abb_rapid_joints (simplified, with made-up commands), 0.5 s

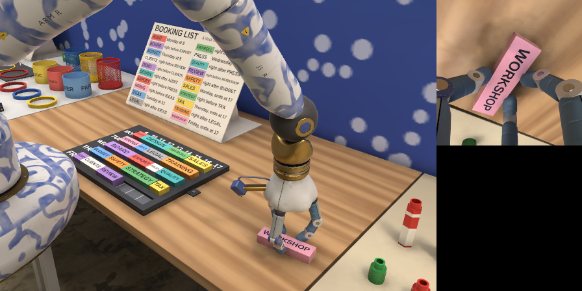R joints 54 54 19 95 -19 30 -36, 466 -318 24, 12 2 -99, 98 16 12, 33, tips 0 -30 147, 18 12 147, -18 12 147. Torso joints 566. Base. Camera -74 -643 514, 65 61 -44, 69 -73 1
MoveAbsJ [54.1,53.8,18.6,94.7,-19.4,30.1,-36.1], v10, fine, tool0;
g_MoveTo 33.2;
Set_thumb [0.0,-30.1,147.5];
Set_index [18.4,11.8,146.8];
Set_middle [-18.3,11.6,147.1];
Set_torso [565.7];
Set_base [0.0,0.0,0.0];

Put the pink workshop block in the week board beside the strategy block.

MoveAbsJ [54.9,49.9,19.8,96.3,-18.4,32.5,-36.4], v60, fine, tool0;
g_MoveTo 18.2;
Set_thumb [0.0,-20.2,144.5];
Set_index [15.4,4.2,144.8];
Set_middle [-15.5,3.9,144.9];
Set_base [-0.2,0.0,0.0];
